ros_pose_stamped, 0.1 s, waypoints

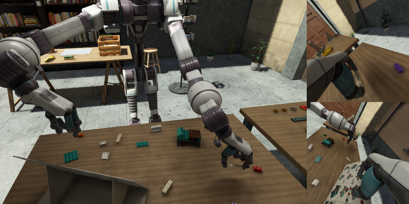R 766 -428 318, 0 0 -100, 52 86 0, 26, tips 22 26 153, 22 90 155, 9 54 92. L 891 218 72, 0 0 -100, -41 -91 0, 36, tips 22 -20 153, 22 -98 155, 9 -56 79. Base. Camera 1313 -267 723, -83 23 -52, 27 96 -1
right_pose: {position: {x: 0.7664, y: -0.4275, z: 0.3181}, orientation: {x: -0.267, y: -0.964, z: 0.001, w: 0.000}}
right_gripper: {position: 0.0260}
right_thumb: {thumb_x: 0.0218, thumb_y: 0.0257, thumb_z: 0.1532}
right_index: {index_x: 0.0222, index_y: 0.0899, index_z: 0.1547}
right_middle: {middle_x: 0.0089, middle_y: 0.0543, middle_z: 0.0924}
left_pose: {position: {x: 0.8907, y: 0.2183, z: 0.0720}, orientation: {x: 0.977, y: -0.211, z: 0.002, w: 0.000}}
left_gripper: {position: 0.0360}
left_thumb: {thumb_x: 0.0215, thumb_y: -0.0203, thumb_z: 0.1530}
left_index: {index_x: 0.0219, index_y: -0.0979, index_z: 0.1545}
left_middle: {middle_x: 0.0088, middle_y: -0.0556, middle_z: 0.0790}
base: {forward: 0.0000, left: 0.0000, turn_left: 0.000}

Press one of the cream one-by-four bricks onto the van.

right_pose: {position: {x: 0.7655, y: -0.4275, z: 0.3173}, orientation: {x: -0.272, y: -0.962, z: 0.001, w: -0.001}}
right_gripper: {position: 0.0255}
right_thumb: {thumb_x: 0.0218, thumb_y: 0.0258, thumb_z: 0.1532}
right_index: {index_x: 0.0222, index_y: 0.0896, index_z: 0.1547}
right_middle: {middle_x: 0.0089, middle_y: 0.0539, middle_z: 0.0918}
left_pose: {position: {x: 0.8317, y: 0.1934, z: 0.1220}, orientation: {x: 0.926, y: -0.378, z: 0.000, w: -0.001}}
left_gripper: {position: 0.0212}
left_thumb: {thumb_x: 0.0235, thumb_y: -0.0466, thumb_z: 0.1481}
left_index: {index_x: 0.0250, index_y: -0.0708, index_z: 0.1496}
base: {forward: -0.0001, left: 0.0001, turn_left: 0.000}
